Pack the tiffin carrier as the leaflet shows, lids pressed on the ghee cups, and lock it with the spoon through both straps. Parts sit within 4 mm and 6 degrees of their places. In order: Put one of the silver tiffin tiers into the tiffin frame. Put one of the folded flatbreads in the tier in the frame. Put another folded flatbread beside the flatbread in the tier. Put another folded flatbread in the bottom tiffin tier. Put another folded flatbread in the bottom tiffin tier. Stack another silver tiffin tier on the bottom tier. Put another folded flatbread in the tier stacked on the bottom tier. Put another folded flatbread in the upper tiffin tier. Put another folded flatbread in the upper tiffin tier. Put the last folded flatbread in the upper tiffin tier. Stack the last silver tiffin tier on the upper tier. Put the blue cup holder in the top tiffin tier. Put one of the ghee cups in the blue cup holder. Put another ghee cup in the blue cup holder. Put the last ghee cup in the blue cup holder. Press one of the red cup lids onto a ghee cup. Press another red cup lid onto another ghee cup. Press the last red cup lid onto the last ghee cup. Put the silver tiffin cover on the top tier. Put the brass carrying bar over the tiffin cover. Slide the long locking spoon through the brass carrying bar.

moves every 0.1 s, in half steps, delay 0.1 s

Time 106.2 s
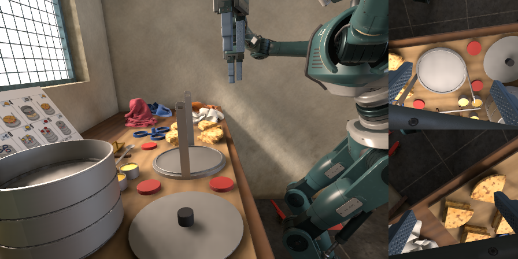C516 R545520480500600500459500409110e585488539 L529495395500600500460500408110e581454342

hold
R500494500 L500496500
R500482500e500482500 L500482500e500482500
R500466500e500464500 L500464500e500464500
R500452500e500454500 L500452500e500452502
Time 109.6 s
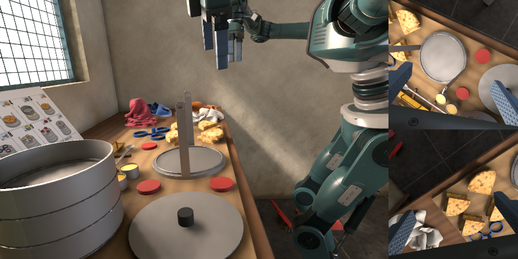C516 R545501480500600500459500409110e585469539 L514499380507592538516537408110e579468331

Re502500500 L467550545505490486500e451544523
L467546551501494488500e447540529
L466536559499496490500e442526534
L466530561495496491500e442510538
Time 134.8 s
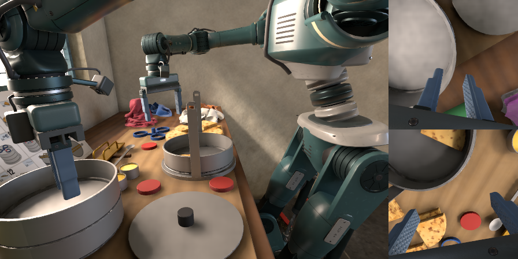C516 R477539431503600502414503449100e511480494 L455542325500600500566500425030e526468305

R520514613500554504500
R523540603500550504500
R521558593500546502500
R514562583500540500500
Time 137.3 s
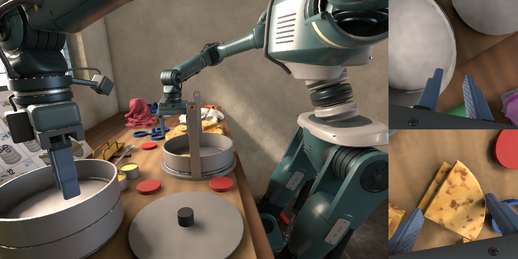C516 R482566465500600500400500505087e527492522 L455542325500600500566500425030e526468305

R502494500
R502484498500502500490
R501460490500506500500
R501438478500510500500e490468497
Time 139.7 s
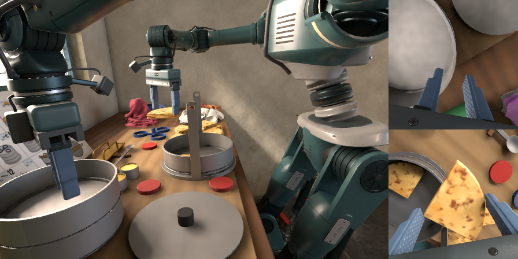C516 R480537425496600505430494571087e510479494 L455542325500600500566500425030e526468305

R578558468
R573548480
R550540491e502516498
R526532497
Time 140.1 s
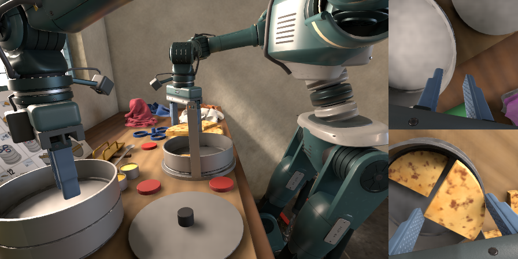C516 R495549418495600505434493575087e510486490 L455542325500600500566500425030e526468305

R510520499
R504510502
R502504502
hold
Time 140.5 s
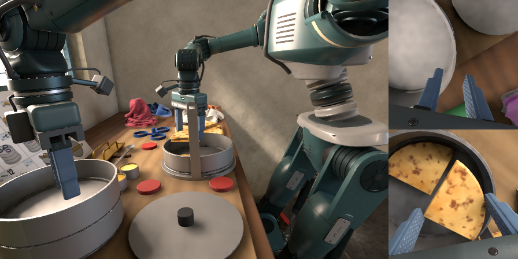C516 R497553418495600505434493575087e510487489 L455542325500600500566500425030e526468305

R500500500
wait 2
R498510500
R498520500
R496534502
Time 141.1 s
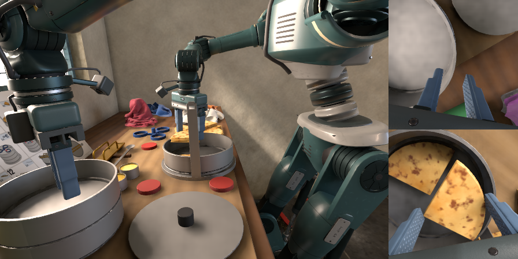C516 R497554418495600505434493575087e510488489 L455542325500600500566500425030e526468305

R494540504
R496538504
R498532502
R500520500
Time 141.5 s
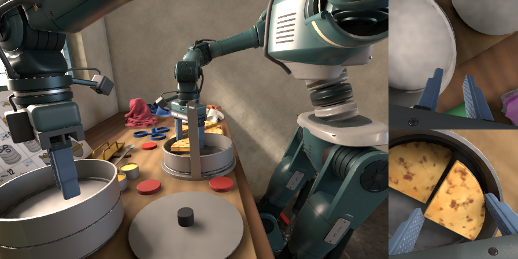C516 R496561419495600505434493575087e511492489 L455542325500600500566500425030e526468305

R502510500
R502504502
R500502502500500500514
R500500500500500500504
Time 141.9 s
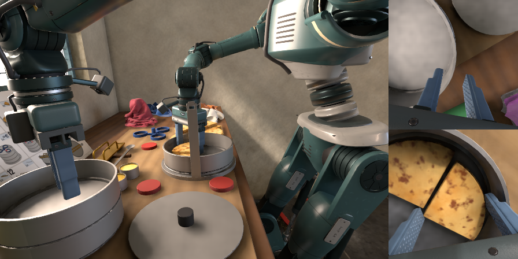C516 R496565419495600505434493575087e511493489 L455542325500600500566500425030e526468305

R502498498500500498500
R511496487494500494500
R523492479488500491500
R527496475487500489500
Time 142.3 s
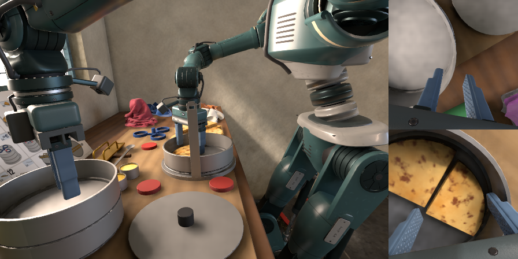C516 R497564418497600503434496575091e512494489 L455542325500600500566500425030e526468305

R523502477490500491500
R511508485494500494500
R502510496
R496508502
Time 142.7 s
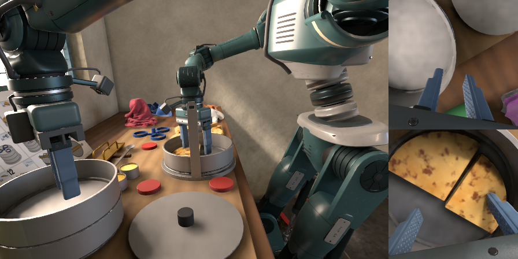C516 R502564414503600496434505575091e512496489 L455542325500600500566500425030e526468305

R494504502
R492504504
R492504504
R496500504
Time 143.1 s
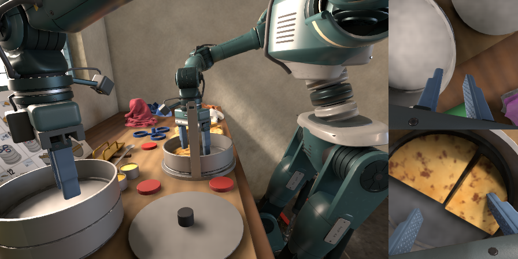C516 R501565414503600496434505575091e512496489 L455542325500600500566500425030e526468305

R498492502
R498470506500498498500
R499444512500496500500
R495414524500494500500
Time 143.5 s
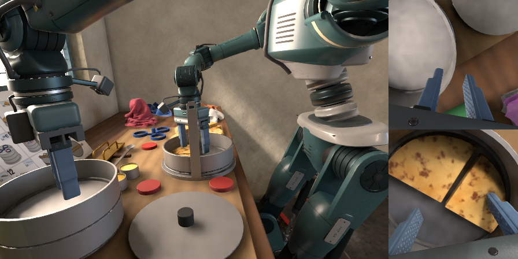C516 R500562415504600496433506574091e512495490 L455542325500600500566500425030e526468305

R492390536500492500509
R490376543500490500500
R490374545502488500500
R490380547502488500500
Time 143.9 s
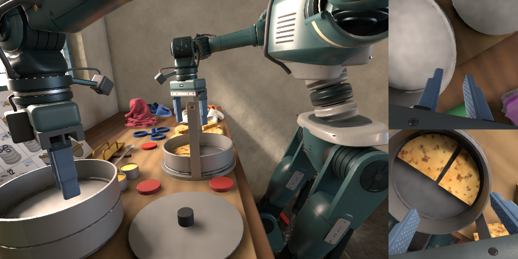C516 R499541422503600496429505571100e512483498 L455542325500600500566500425030e526468305

R493392552502486500500
R502418572502480500500
R509446596502476500500
R518486609502472500500
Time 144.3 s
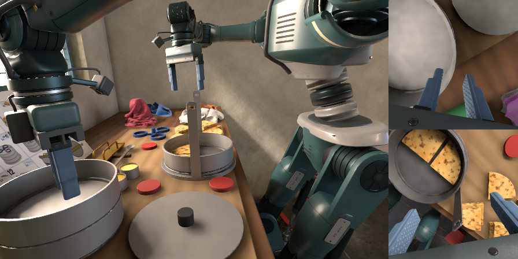C516 R498518434503600497422504562100e515472508 L455542325500600501566500425030e526468305

R524520613502468502500
R528552613502468502500
R530570611502470500500e585530590
R533580606502472500500e592530581
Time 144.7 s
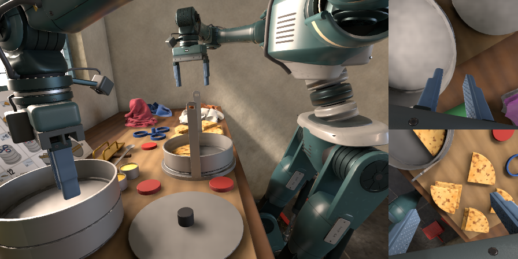C516 R502521457502600499410502543100e529475528 L455542325500600501566500425030e526468305

R537582602500472502500e598528569
R539582600500472502500e603518563
R539580598502472502500
R533574592502474502500
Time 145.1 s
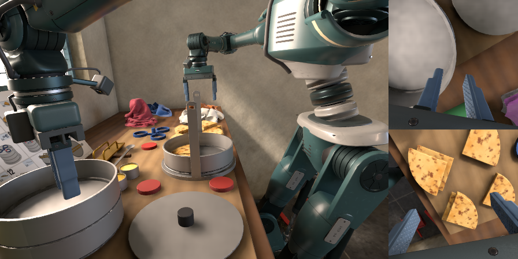C516 R510538479501600499403501524100e549480543 L455542325500600500566500425030e526468305

R524568583500476502500
R515556563500482500500
R508542540502490500500
R501526518502496500500
